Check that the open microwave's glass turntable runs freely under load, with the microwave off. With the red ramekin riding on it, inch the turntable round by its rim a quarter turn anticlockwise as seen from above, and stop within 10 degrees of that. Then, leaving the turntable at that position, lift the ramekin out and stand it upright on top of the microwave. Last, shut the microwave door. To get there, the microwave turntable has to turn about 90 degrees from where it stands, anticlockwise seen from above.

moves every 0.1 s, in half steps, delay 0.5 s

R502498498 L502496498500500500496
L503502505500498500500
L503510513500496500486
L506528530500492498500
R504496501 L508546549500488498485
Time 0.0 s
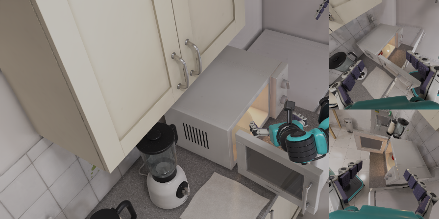C544 R615755594435559451436492576116e679674533 L541748475489552585599500513116e647685446

L508566569501482496500
L509582586499478496481
L509590596499474496500
L510596600499472496482
L512598601499472496500
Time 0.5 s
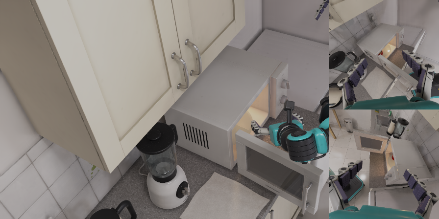C544 R615755594435559451436492576116e679674533 L541751478487552585599500516099e647684447

L512598601499472496482
L512598601499472496500
L510598600499472494482
L510598600499472494500
L510598600499472494482
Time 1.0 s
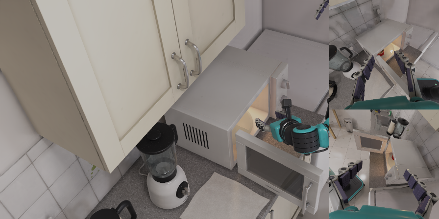C544 R615755594435559451436492576116e679674533 L542769497475552582595497532058e647684452

L512596601499474496500
L512596601499474496483
L508598598501474496500
L505600595501472494500
L495600583499474496500
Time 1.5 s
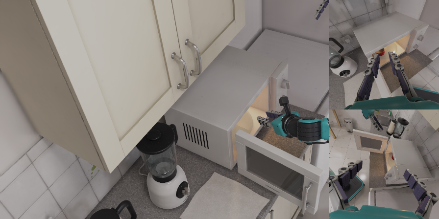C544 R615755594435559451436492576116e679674533 L543790518461553575587493549025e641688461

L485596564499476496500
L479580543499480496500
L481558525499486496500
L489534512500492498500
hold
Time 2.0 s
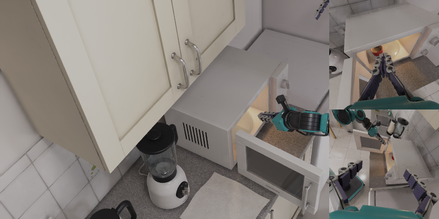C544 R615755594435559451436492576116e679674533 L543811538449554567575490565000e630699476

L500504500500498500500
hold
hold
L502496498
R503498496 L502498498
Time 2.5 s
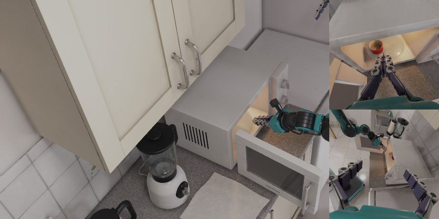C544 R615755594435559451436492576116e679674533 L539825546444556561567488573000e623711486

R503506496e500510502 L502506498e500510500
R503522496e500524502 L502520498e500526500
R502540498e499540504 L502538498e498544502
R502556498e498550508 L502556498e495558503
R502560498e498552510 L502560498e495562503
R503556496e499552506 L503556496e496560501
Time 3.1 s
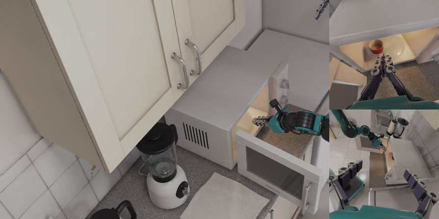C544 R615755594435559451436492576116e679674533 L539826546443556561567488573000e622712487

R505552497e499554504 L503552496e498556502
R505550497e500554502 L503550496e500556500
R505550497e500554502 L502550498e500556500
R502550498e500554502 L502550498e500554500
R502546498e500554500 L502546498e502552500
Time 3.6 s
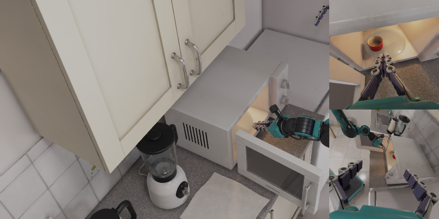C544 R615764594435559451435492576116e679681534 L539834546443556560567488573000e622720487

R502536498e502554492 L502536498e507542497
Re502538492
hold
hold
hold
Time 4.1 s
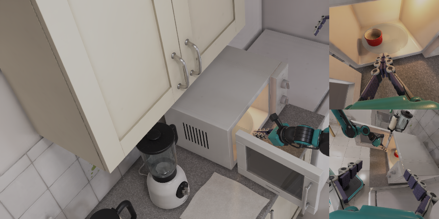C544 R615775594435559451436492576116e679692534 L539846546443556561567488573000e621732487

hold
L493502503
L482506508500498500500
L462512517
L446520523500496500500
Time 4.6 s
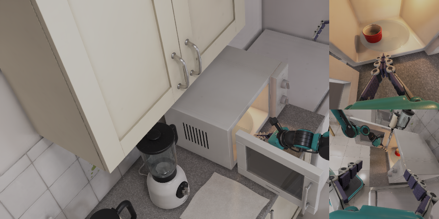C544 R615780594435559451435492576116e679699533 L539850546443556561567488573000e623737487

L437524528500494500500
L433526529
L435524529500494502500
L437524526500494502500
L455522519
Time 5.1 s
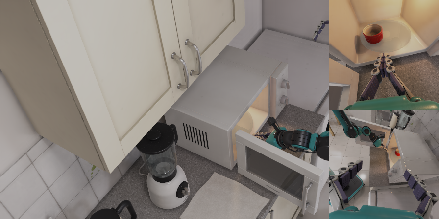C544 R615780594435559451436492576116e679699533 L536852547443556560566488574000e621738487

L473522511
L489518504
L498516502
L504508501
L508506502
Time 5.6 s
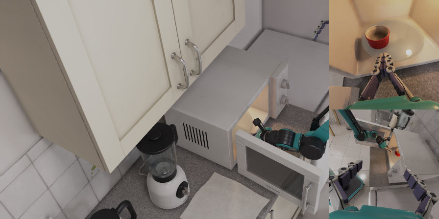C544 R615780594435559451436492576116e679699533 L522857553441556558564489576000e617748490

L513504505
L521504506498504498500
L528504512
L534506515498506498500
L537506518498506498500
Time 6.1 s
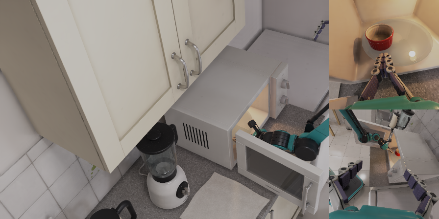C544 R616780594435559451436492576116e679699533 L519861555440555557563489577000e615753492

L539506520498506498500
L538506522498506498500
L536506524498506498500
L535506526498506498500
L535506528498506498500
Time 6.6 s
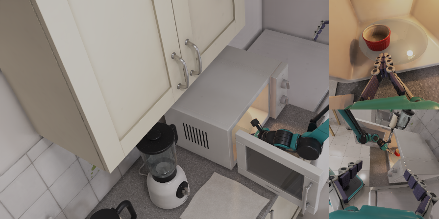C544 R615780594435559451436492576116e679699533 L522861557440555558564489576000e616752493

L533506529498506498500
L531506529498508498500
L530506531
L528506532498506498500
L528506534496506497500
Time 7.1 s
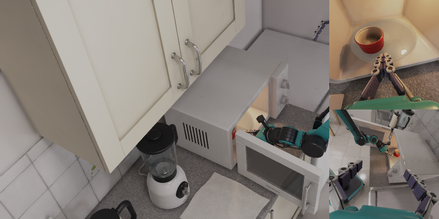C544 R615780594435559451436492576116e679699533 L529861562442555560566489574000e618751495

L525506536496508497500
L523506537
L521506537498506498500
L520506539498506498500
L519506539499508496500
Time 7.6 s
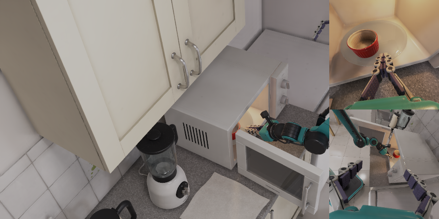C544 R615780594435559451436492576116e679699533 L534861568444554563569489571000e620751498

L516506540
L514506540497508495500
L512506541
L509506543496508497500
L508506542
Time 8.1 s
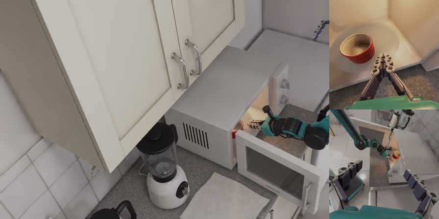C544 R615780594435559451436492576116e679699533 L537861576446554564572489569000e621752502

L506506542498508498500
L504506542
L502506541498508498500
L500506539
L499506533499506496500
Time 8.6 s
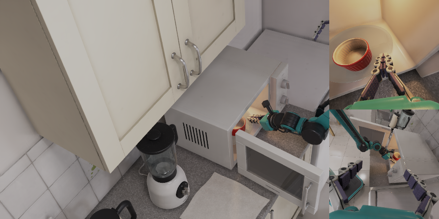C544 R615780594435559451436492576116e679699533 L538861584449555566574489566000e623753505

L501506525
L503506517
L506506511498504498500
hold
hold
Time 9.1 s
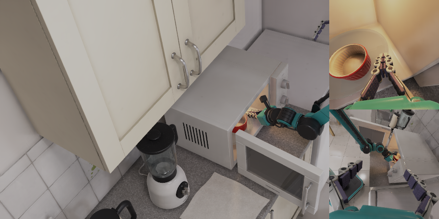C544 R615780594435559451436492576116e679699533 L537861591451555568576489564000e623756507

hold
L507498504
L510490502
L516484491500500500500
L525482477501496504500
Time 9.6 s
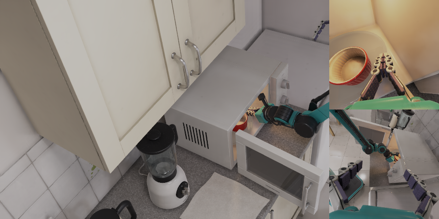C544 R615780594435559451436492576116e679699533 L536861594452555568577489563000e623757508

L538482453502492509500
L546488438503490513520
L542492425505488517500
L529494420506486520540
L500494422505486517540
L472494429505488515540
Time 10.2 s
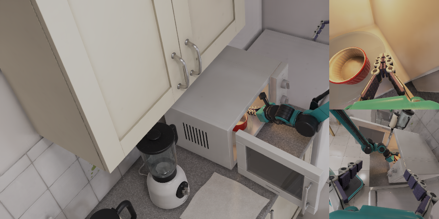C544 R615780595435559451436492576116e679699533 L538860594452555568577489563000e624755508

L450494436503490513540
L444496445504490511540
L450494457502492509500
L463496470501494506500
L479496481
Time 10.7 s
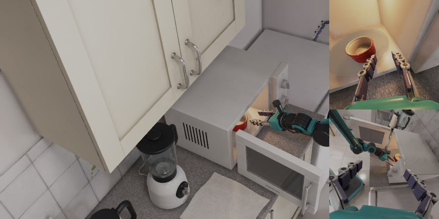C544 R615780594435559451435492576116e679699533 L545858580441547565573496569057e625751506

hold
hold
hold
hold
hold
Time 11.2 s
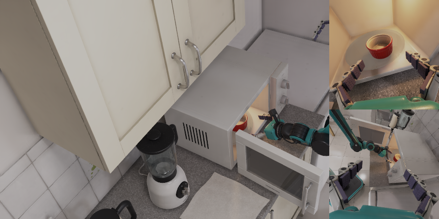C544 R615780594435559451436492576116e679699533 L535858569434541562568500573115e620754502

L502494498
L504492499
hold
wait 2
L497498504
L487498512
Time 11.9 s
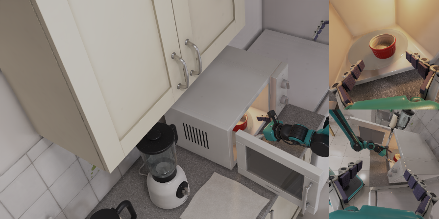C544 R615780594435559451436492576116e679699533 L534858568433541562568500574115e620754501

L474500525
L464502535
L458502542
L458502542
L459500540
L462498537
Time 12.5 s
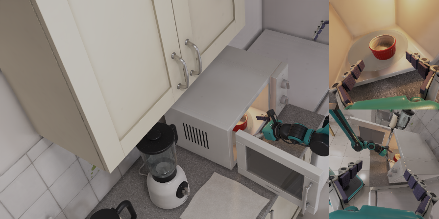C544 R615780594435559451436492576116e679699533 L533858570433541562568500574115e620754502

L467498532
L475496523
L487496514
L495496505
hold
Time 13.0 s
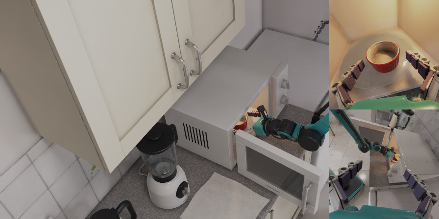C544 R615780594435559451436492576116e679699533 L524859578433541562568500573115e619759504

L502496500502500500462
hold
L502496498
hold
hold
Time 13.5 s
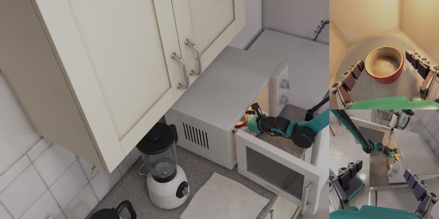C544 R615780594435559451436492576116e679699533 L519859582433541562568500574115e619762505

hold
hold
hold
hold
L502492498
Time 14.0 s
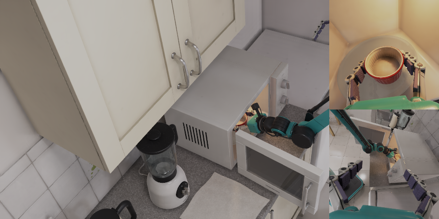C544 R615780594435559451436492576116e679699533 L519859582433540562568500573086e619763505

L502484498
L502478498
L502476498
L502482498
L502488498
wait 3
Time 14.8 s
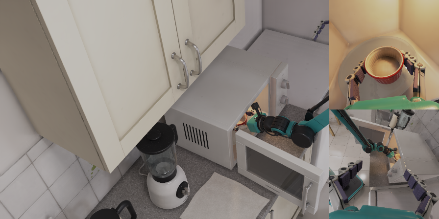C544 R615780594435559451435492576116e679699533 L519858582433541562568500574086e619762505

L512494490
L523494480
L544492464498502500500
L562486448496504497500
L581478433493504494500
L591466425491506492500
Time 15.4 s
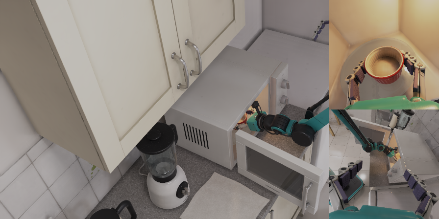C544 R615780594435559451436492576116e679699533 L519856582433540562568500574086e619760504

L596448424
L595430426495504495500
L590412431
L582398438
L566382448502500500500
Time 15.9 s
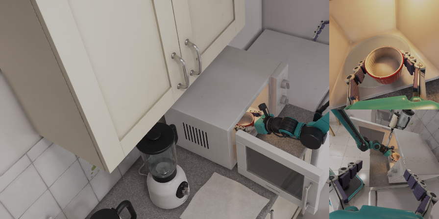C544 R615780594435559451435492576116e679699533 L528855575434542562569500573086e621753502

L549370461504500503500
L530362476505500505500
L517358489505500505500
L502356498507500506500
L490358510507500506500
